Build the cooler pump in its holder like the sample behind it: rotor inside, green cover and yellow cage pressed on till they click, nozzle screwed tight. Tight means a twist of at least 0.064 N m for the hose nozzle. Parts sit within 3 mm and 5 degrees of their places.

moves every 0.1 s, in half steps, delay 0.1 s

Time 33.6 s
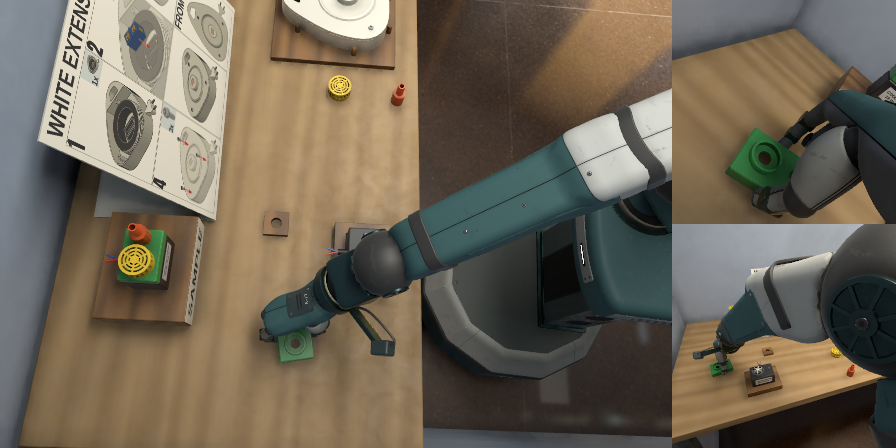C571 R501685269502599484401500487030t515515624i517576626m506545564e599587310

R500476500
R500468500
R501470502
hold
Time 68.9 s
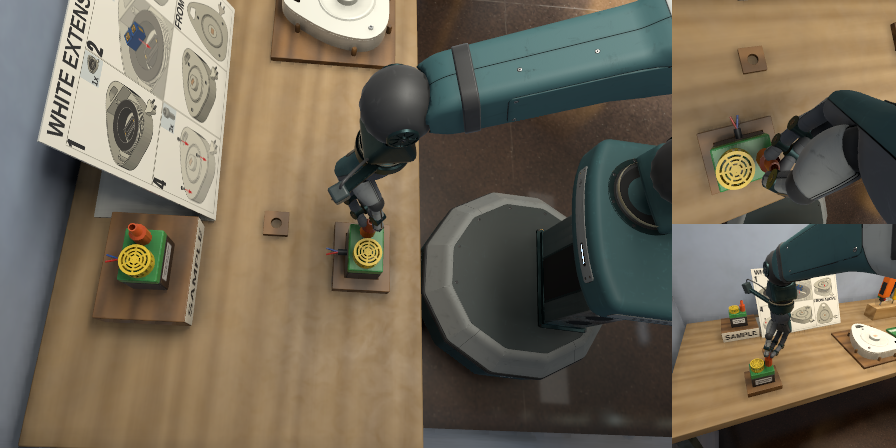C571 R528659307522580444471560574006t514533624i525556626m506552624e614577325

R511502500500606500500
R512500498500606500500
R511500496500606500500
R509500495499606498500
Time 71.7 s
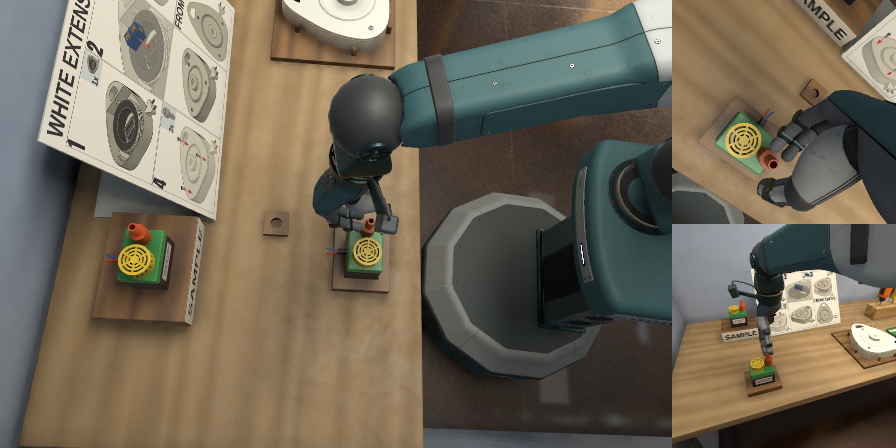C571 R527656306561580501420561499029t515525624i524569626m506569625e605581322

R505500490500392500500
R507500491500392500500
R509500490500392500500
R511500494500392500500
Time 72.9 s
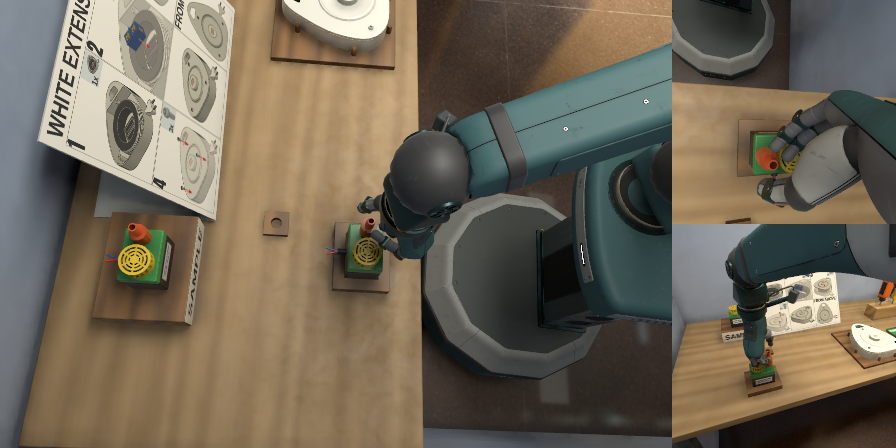C571 R529656305448580530569560460029t515525624i524569626m506569625e618575320

R502506510500412500500
R501508508500436500500
R501506504500464500500
R500506500
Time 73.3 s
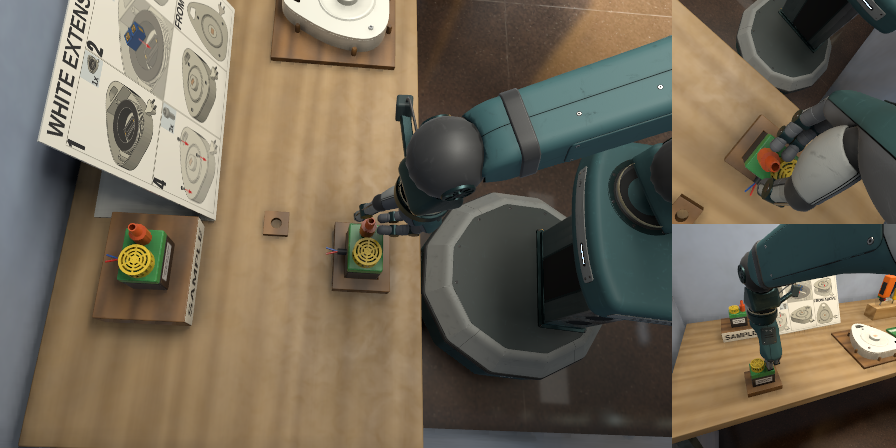C571 R529657306440580501580560499029t515525624i524569626m506569625e621574321

R500502500
hold
hold
R500502500t500505500i500494500m500495500
R499504498
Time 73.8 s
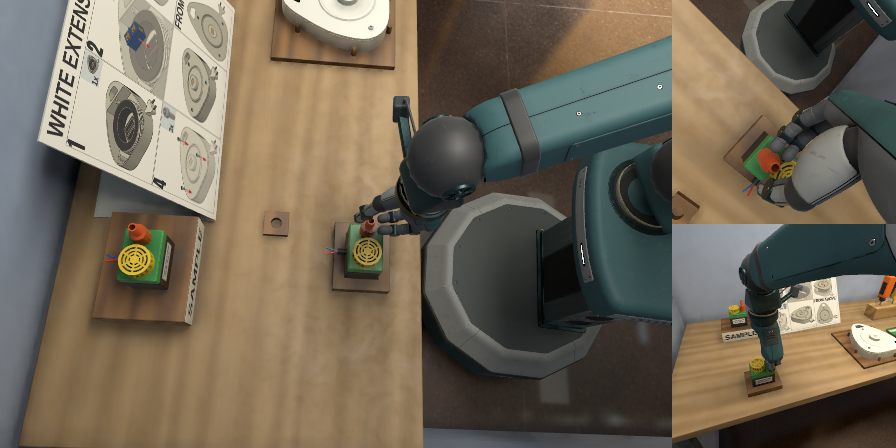C571 R529658306440580501580560499028t515525624i524569626m506569625e620574321

R497504499t500505500i500493500m500495500
R497504499t500504500i500493500m500495500
Rt500504500i500499499m500495500
R500502500t500499500m500495500
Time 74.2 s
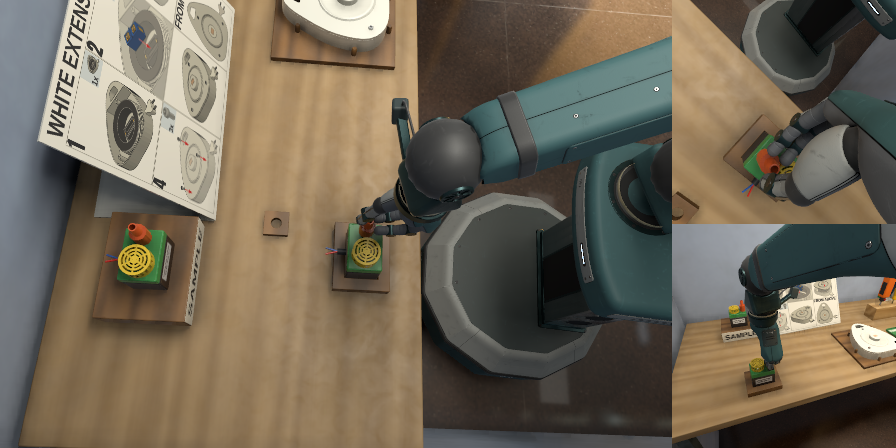C571 R529658306440580501580560499016t515530625i524562626m506562625e620574321

Rm500495500
R500502500t500499500m500495500
Rm500495500
Rm500494500
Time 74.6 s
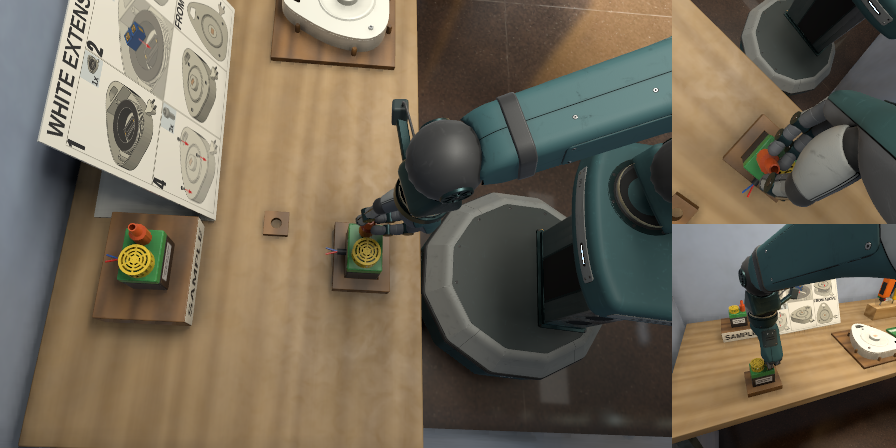C571 R529659306440580501580560499015t515530625i524563625m507557626e620574321

Rt500504499m500498499
R498500501500502500500t501509498i499497500m500497498
R499500498500520500500t501514496i499495499m499495496
R499500496500544500500t501512497
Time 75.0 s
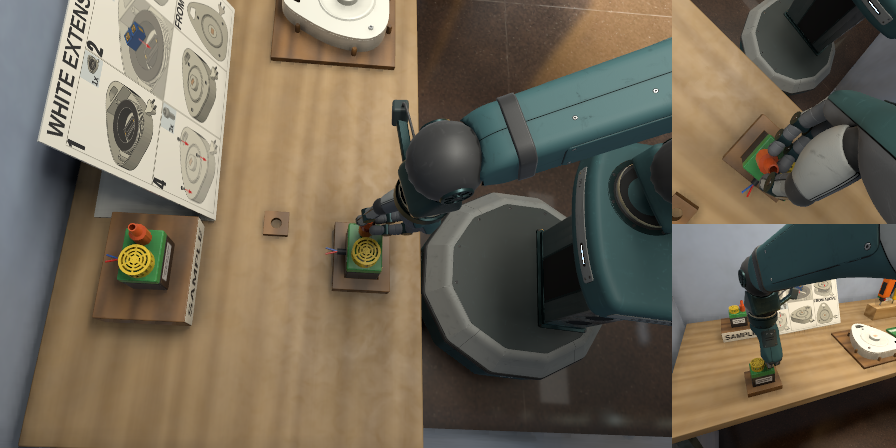C571 R529659305440580501580560498013t515531624i524563625m507555626e620574321

R497500492500574500500t501512497i499494498
R494500489500596500500t502509498i498492498m500499500
R492500490500606500500t502510497i498491497
R491502493500610500500
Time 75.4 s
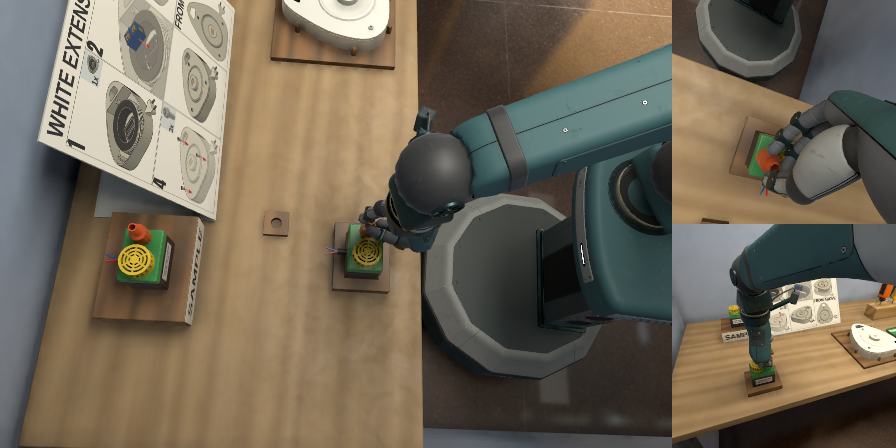C571 R528658305452580536564560452009t514534624i524564626m506552624e615577319

R490502495501608502500t502509497
R489502498501608502500t502508497i499495498m500498499
R488502502501610502500
R489502504501608502500m500499499
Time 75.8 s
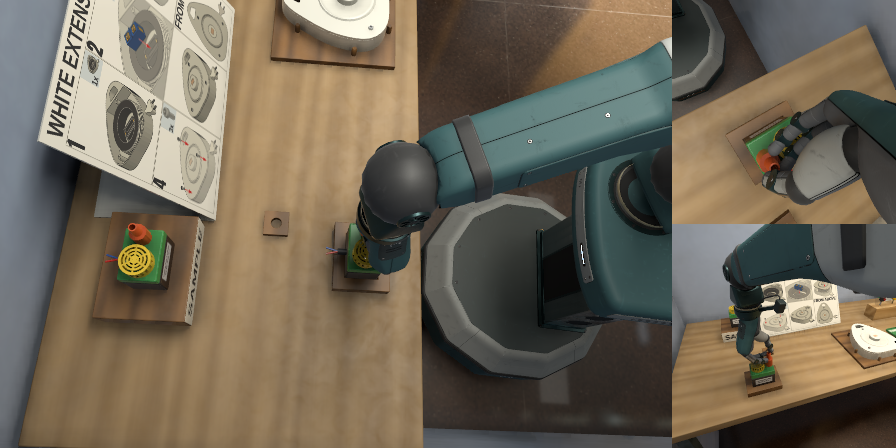C571 R528659305495580560507560421009t514533624i524564625m506552624e608580318

R489502506500608500500t501506499i499496499
R490502508500608500500t501504499i499497499m500501500
R491502510501610502500
R493502511501610502500
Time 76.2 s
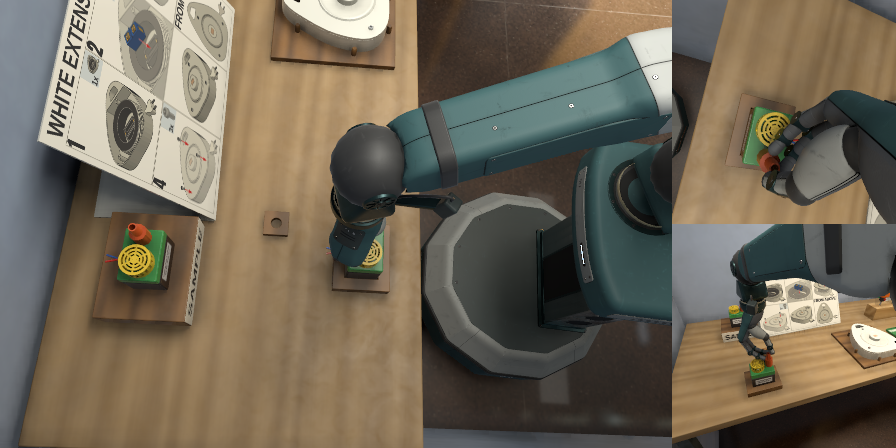C571 R527659305541580544446561441010t514533624i524564625m506552624e604583319

R496502512500608500500
R499502513500608500500
R500502513500608500500
R504502511500608500500
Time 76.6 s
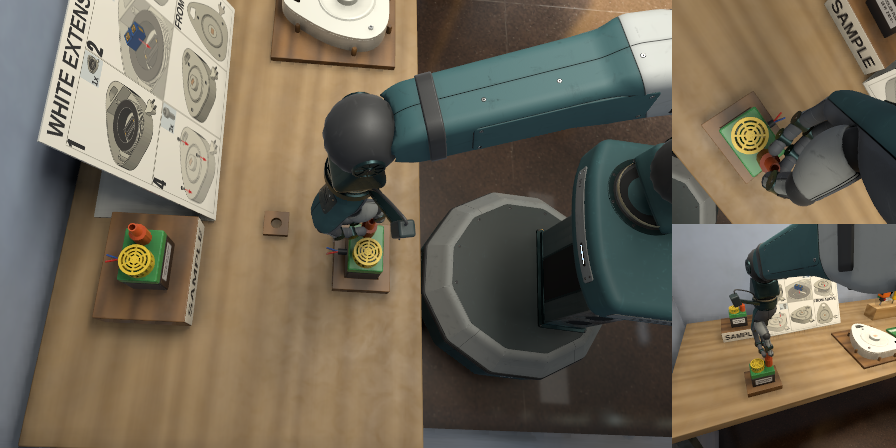C571 R527659306560580506421560492010t514533624i524564625m506552624e604582322

R508502510500608500500
R510502509500610500500t502507498i499496499m500499500
R511502507500610500500t502505499
R512502504500608500500
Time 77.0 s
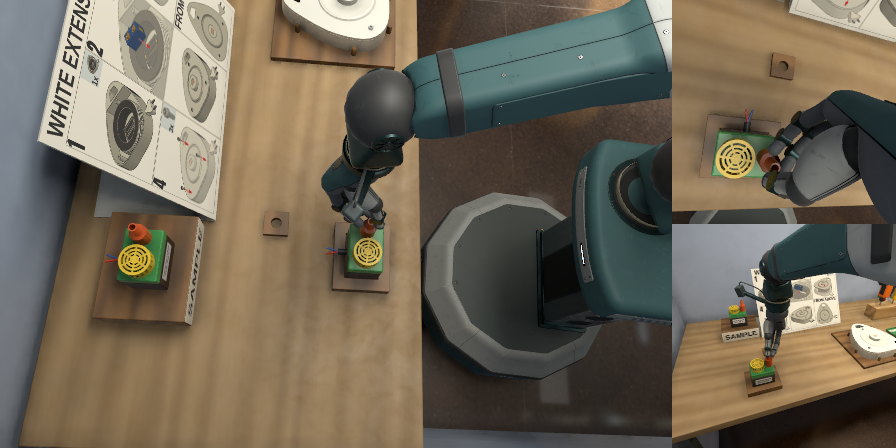C571 R527659307540580455447560560010t514533624i524564625m506552624e611578324

R511502502500608500500i500496500
R513502500500608500500t501506499
R512502498499608498500t502507498
R511502496499610498500t502508498i499496499m500499500
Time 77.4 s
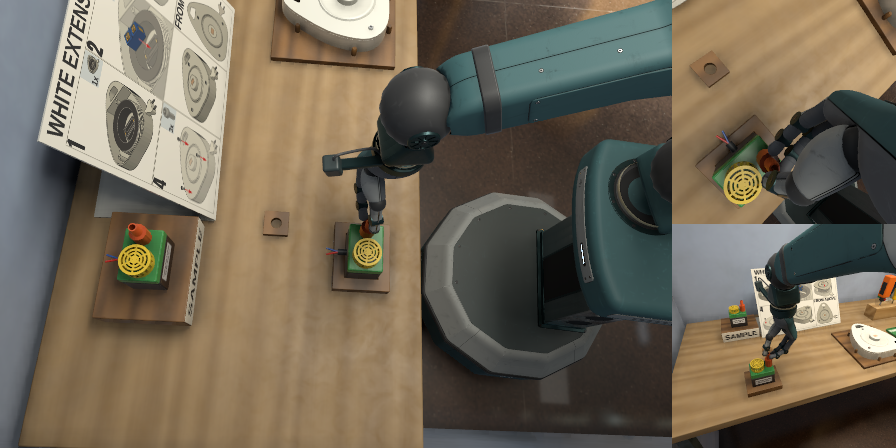C571 R528659307493580440508560579010t514533624i524563626m506552624e619575324

R511502494499608498500t502509498i499495499m500498500
R510502492499604498500
R505502492499588498500t502511497i499494498m500497499
R504504492500566500500t503513496i499493498m500496498
